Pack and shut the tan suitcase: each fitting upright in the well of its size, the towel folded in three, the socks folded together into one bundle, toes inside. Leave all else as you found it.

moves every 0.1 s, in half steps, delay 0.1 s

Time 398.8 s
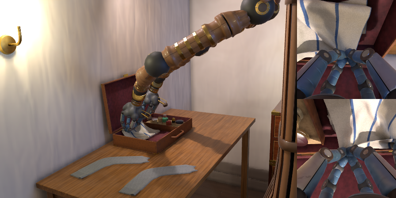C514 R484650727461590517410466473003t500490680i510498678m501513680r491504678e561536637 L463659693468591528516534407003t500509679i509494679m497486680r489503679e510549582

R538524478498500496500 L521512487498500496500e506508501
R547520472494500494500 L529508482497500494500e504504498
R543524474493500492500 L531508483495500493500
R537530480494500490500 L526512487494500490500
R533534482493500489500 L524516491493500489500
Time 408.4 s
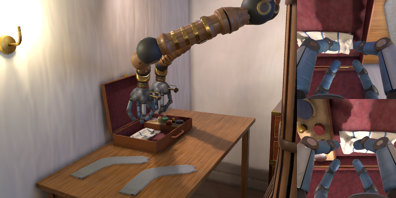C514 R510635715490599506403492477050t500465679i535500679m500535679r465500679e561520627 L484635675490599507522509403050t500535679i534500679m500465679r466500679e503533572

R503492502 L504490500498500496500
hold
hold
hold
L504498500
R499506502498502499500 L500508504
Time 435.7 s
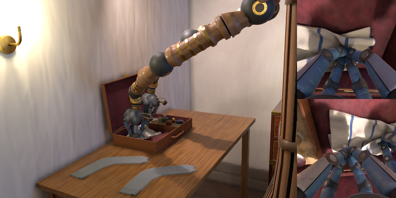C514 R490656720483598499404483477000t500494682i511500683m499513680r490503681e555531649 L471670691490599510522512403004t500511682i512500681m501487685r492499683e515551599

L503488499t500476484i466500480m498538477r536501478
L503482499t500469477i457499470m498548466r547501466e495488504
L503476502i457498470
L502474501t500468478m497545468
R504496500 L503474499
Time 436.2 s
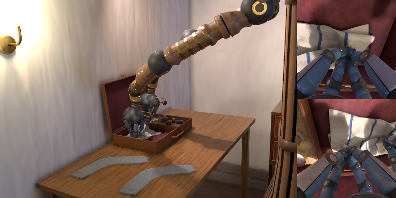C514 R490656720483598499404483477000t500494682i511500683m499513680r490503681e555531649 L471667691490599510522512403000t500511682i510504682m504493682r493500682e513549597

R502492501 L501468498501500498500i457496468
R502490501501500498500 L502464497
R502490501 L500462496503502499500t500494497i495496497m496501497r501500497
R500488500e502510504 L499462497504502498500
R502488501e502510504 L499468497r502500496
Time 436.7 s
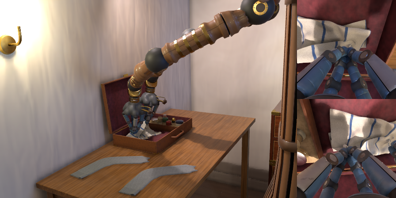C514 R490655721483599499404484477000t500494682i511500683m499513680r490503681e555530648 L471658691491599512522513403001t500512682i511503682m503491683r492500683e510545592

R503492502503500499500e499504506 L501476498501500498500t500492495i490498494m498509493r508501494
Lt500489494i486499492m498514492r513501492
Lt500486492i481499489m499519489r518501489
Lt500483490i476499485m499524485r523501485
Lr522501486
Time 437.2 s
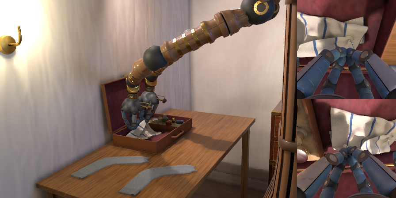C514 R490653721484599500404484476000t500494682i511500683m499513680r490503681e555530647 L470653690492599513522514403001t500510681i511501681m502489681r490499681e509543590

R503498499 Lt500482489i475499484m498525484r524502485
Lt500482489i474500483m498526483r525502484
Lt500481488i473500482m498527482r526502483
Li472500482m498528482
Lt500480488i472500481m498529481r527501482
Li471500481r528501482
Lr527502482
Lt500481488i473499482m498528482r526502482
Li473499483m498527483r526501483
Li472499482m498528482
Lt500480488i472500481m498529481r527502482
hold
Lt500481489i472500482m498528482
Li473500482m498527482r525502483
Lt500482489i475500484m498525484r524502484
Lt500484491i477500486m498523486r521502487
Lt500484490m498524485r522502486
Lm498523486
hold
L505498499502500504500t500486491i479499486m498521486r520501487
R503492502497500501500 L512498495506500510500t500500496i494499493m498505493r504501494
R503486502 L521502491511500518500t500517499i517499498m498484497r482501498e495504465
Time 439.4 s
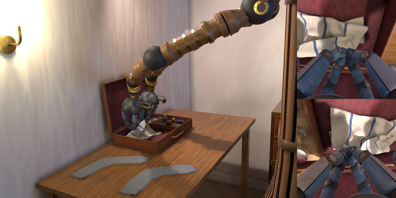C514 R490653721484599500404484476000t500494682i511500683m499513680r490503681e555530647 L471653690490598514521516404001t500510680i511501681m502489681r491499680e509543589

R504482505499500502500 L528510488515500525500t500526499i526499499m498474499r473501500
R504480505 L531518486518500529500i525499501m499477501r477501501
R505480503497500501500 L534528485520500530500t500513500m500485501r485501501
R505482503 L532534489519500527500r493500500
R504486505 L527530493515500522500m500497500e524548470
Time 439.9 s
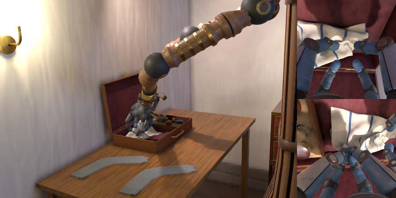C514 R491648721483599498404483477000t500494682i511500683m499513680r490503681e554527647 L477658687467590529515535408053t500537679i537500679m500464679r465500679e510549574

R502490504 L518520497510500515500
L510508499
hold
R503498502
hold
hold
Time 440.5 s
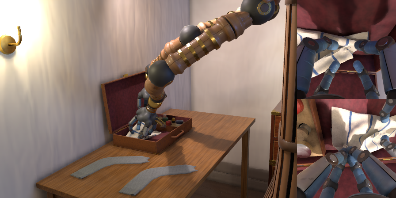C514 R491647722483599498404483477000t500494682i511500683m499513680r490503681e554526647 L480662686459585534512542410056t500538679i538500679m500462679r462500679e514556569

hold
L500498500
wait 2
L502500508499500502500
L502502517
L501506526
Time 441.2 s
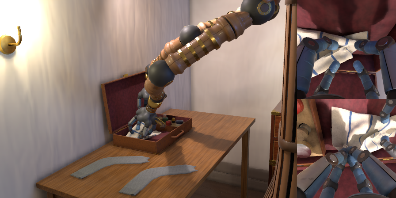C514 R491647722483599498404483477000t500494682i511500683m499513680r490503681e554526647 L479662687459585534512542410056t500538679i538500679m500462679r462500679e514556569

L496508530
L493508528
L490508522
L486508515
L485506514
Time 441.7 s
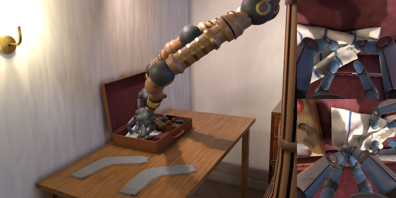C514 R491647722483599498404483477000t500494682i511500683m499513680r490503681e554526647 L477664694458585533512541410056t500538679i538500679m500462679r462500679e515558577

L486504513e501494526
L486502513e499492525
L488498509
L493498505
L496498502
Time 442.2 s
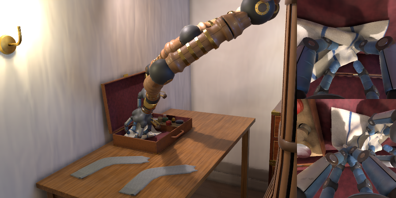C514 R491647722483599498404483477000t500494682i511500683m499513680r490503681e554526647 L473666697459585534512541410056t500538679i538500679m500462679r462500679e515557582

hold
hold
R505496499
R509492496
R513488494
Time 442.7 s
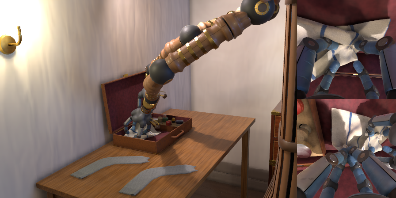C514 R491646722483599498404483477000t500494682i511500683m499513680r490503681e554525647 L472666697458585534512542410056t500538679i538500679m500462679r462500679e515557583

R515486490 L503500502
R515486490
R516486493 L503500499
R515488495
R510492494
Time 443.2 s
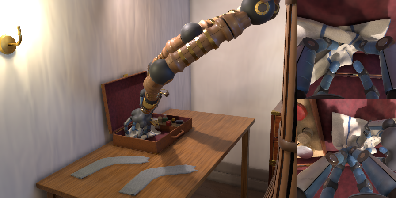C514 R495643719483598498404483477000t500494682i511500683m499513680r490503681e555523643 L472666697458585534512542410056t500538679i538500679m500462679r462500679e515557583

R506494497
hold
hold
hold
R502500504495498501500 L506496501501500503500
R502500504487498502500 L510492499503500506500
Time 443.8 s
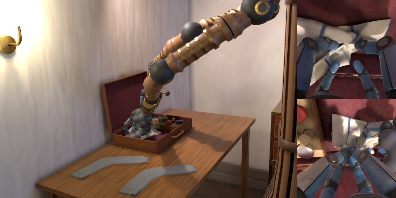C514 R495642719483599498404483477000t500494682i511500683m499513680r490503681e555522641 L472666697458585534512542410056t500538679i538500679m500462679r462500679e515557583

R503498506480498502500 L513490498506500510500
R503498506475498504500 L516488500506500510500
R504498505475498504500 L516490505506500510500
R504498505478498506500 L517492510507500511500
R504500505482498508500 L518496513506500510500
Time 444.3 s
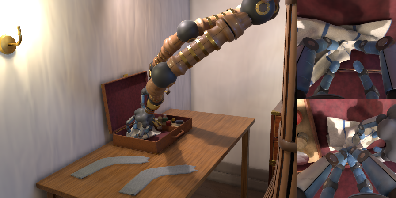C514 R495642719481596480405477479000t500494682i511500683m499513680r490503681e550519654 L475664698452579537508546412056t500538679i538500679m500462679r462500679e517561578

R503500502485498510500 L514496515505500507500
R503498502489500507500 L507498516505500507500
R503498502493500505500 L501500514e505504519
R502498501496500502500 L495500513e500496521
R503498499497500501500 L491500511e500496521
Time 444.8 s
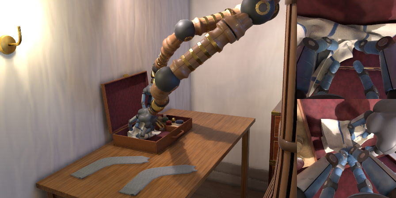C514 R495642719475592468407468481000t500494681i511500683m499513680r490503681e548519662 L477664702447574541505551414056t500538679i538500679m500462679r462500679e520564580

L491500508e501498519
L491498508e502498517
L493500508e502498517
L497500505e501498514
Le501500510
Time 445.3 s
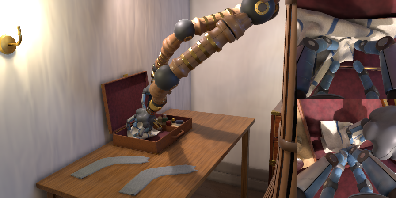C514 R495642719475591467407468482000t500494681i511500683m499513680r490503681e548519663 L474664704447574541505551414056t500538679i538500679m500462679r462500679e520564583

hold
hold
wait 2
R503496499502500501500 L506494494t500505500i505500500m500494500r495500500
R503490502503500499500 L512488488501502498500t500507500i507500500m500493500r493500500
R503484502505500499500 L517482482501504494500
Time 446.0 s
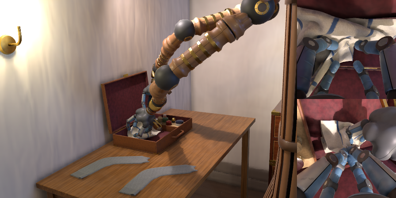C514 R495642719474591468407468481000t500494681i511500683m499513680r490503681e548519662 L474664704447574541505551414059t500539679i539500679m500461679r461500679e520564583

R504482500505500499500 L522480478501504491500
R504480500505500499500 L521476473501504491500e481478468
R505476503508500498500 L516476472503506488500e476470465
R503470502508500498500 L509476473503510483500
R503466502508502498500 L502474473505512480500
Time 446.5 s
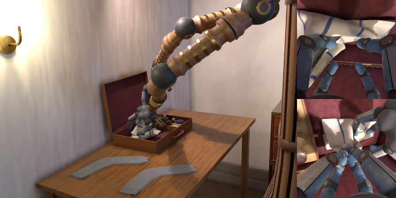C514 R496637720476593473407470480000t500494681i511500683m499513680r490503681e549516657 L478658698455577544505552415070t500545679i545500679m500456679r455500679e515559572

R504464500508502498500 L497476473505512475500
R504464500508500498500 L496478472505512475500
R502464501506500497500e506492478 L493478475507512476500
R504468500506500497500e506492478 L492480477507512476500
R504472500506500497500e504492486 L490482481506510478500e471430506
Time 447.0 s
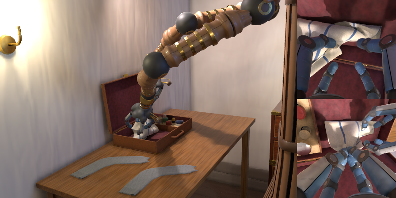C514 R496628720478596481406474478000t500494682i511500683m499513680r490503681e550510650 L478653691476582552507555417070t500545679i545500679m500456679r455500679e508545563

R504472500505500499500 L491482483507508481500e480448507
R503474502505500499500 L493484484507508481500e489466498
R503474502505502499500 L494484483507508481500e499496490
R503472499505502499500 L491482483507506481500e514530476
R504470498505500499500 L494482483508508479500
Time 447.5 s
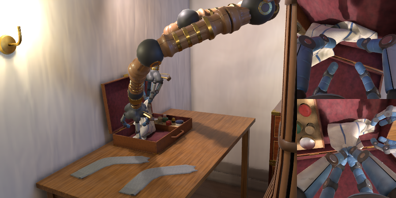C514 R497621720479597486405477478000t500494682i511500683m499513680r490503681e551506644 L476649685496581559512559420070t500545679i545500679m500456679r455500679e504534560

R504468500508500498500 L493482480509508477500
R503466502508500498500 L492482477510506476500
R504466500506502497500 L494482478510506476500
R504466500506502497500 L493484480510506476500
R503466502507500500500 L492484482509506477500
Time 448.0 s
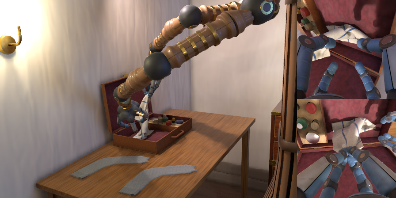C514 R497612720481598493405480477000t500494682i511500683m499513680r490503681e553502639 L474644680517575564520561424070t500545679i545500679m500456679r455500679e510547552

R503472502505500499500 L494486483507504481500
R504480500504500498500 L498490487506502485500
R503488499503500499500 L499494495
L501498498501500498500
hold
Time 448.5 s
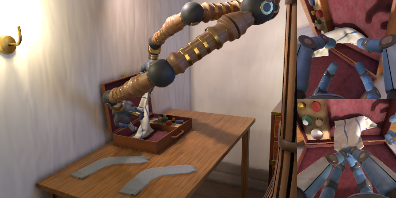C514 R497606720483598498404483476000t500494682i511500683m499513680r490503681e555499635 L472641675530567568528562427070t500545679i545500679m500456679r455500679e513553553

hold
hold
hold
hold
hold
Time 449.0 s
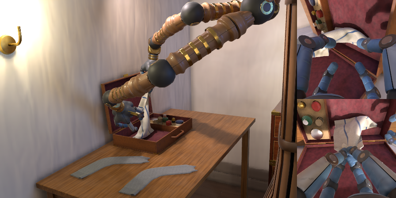C514 R497606720483598498404483476000t500494682i511500683m499513680r490503681e555499635 L472641675531566568528562427070t500545679i545500679m500456679r455500679e513553553

hold
hold
R503498502
hold
hold
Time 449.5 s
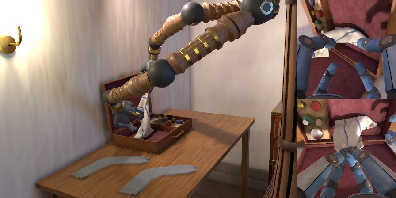C514 R497606720483598498404483476000t500494682i511500683m499513680r490503681e555499635 L472641675530566568528562427070t500545679i545500679m500456679r455500679e513553553

hold
hold
hold
hold
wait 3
L506496506500500504500t500499500i498500500m500501500r502500500
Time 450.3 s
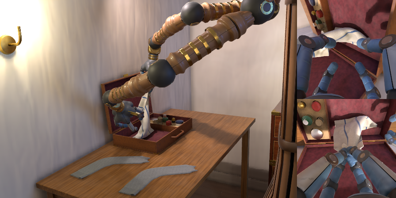C514 R497606720483598498404483476000t500494682i511500683m499513680r490503681e555499635 L472641675530566568528562427070t500545679i545500679m500456679r455500679e513553553

L508494509500502512500t500495500i494500500m500505500r506500500e497492498
L514494513502502520500t500495500e494490490
L514494515502502524500t500495500i494500500m500505500r506500500
L516492516503502527500t500495500i495500500m500505500r505500500
L516492516503502527500t500497499i495500498m500504499r505500498
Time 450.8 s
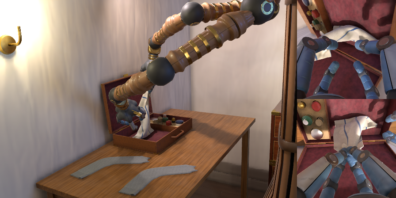C514 R497606720483598498404483476000t500494682i511500683m499513680r490503681e555499635 L474640679521570569516567427059t500539679i538500679m500461679r462500679e513551550

L518492517503502527500t500491497i486500495m500513496r513500495
L515492518503504527500t500499500i500501500m500501500r500500501
L515492518503504527500i503500502r497500502e487474502
L515494518503502527500e482464508
L516494516501502526500e480462511
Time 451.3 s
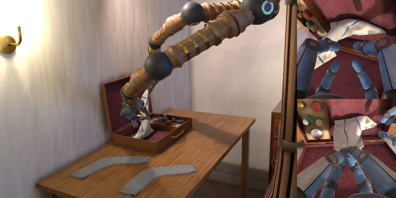C514 R497606720483598498404483476000t500494682i511500683m499513680r490503681e555499635 L477639683504571570496571429050t500535678i534500679m500465678r466500679e511545546

L518494517501502526500i501500500e483470513
L518492517502502524500e500502504
L517494515502502524500e523544488
L517494515502502524500e536568482
L518494517504502525500e540574486
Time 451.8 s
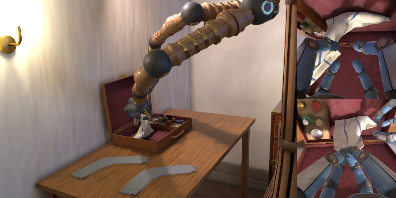C514 R497606721483598498404483476000t500494682i511500683m499513680r490503681e555499635 L480638688489569572477569431052t500535679i535500679m500464678r465500679e510543546

L515496518503502527500
L515496518502502529500
L515494518504502528500
L515494518504502528500
L514496515502502524500
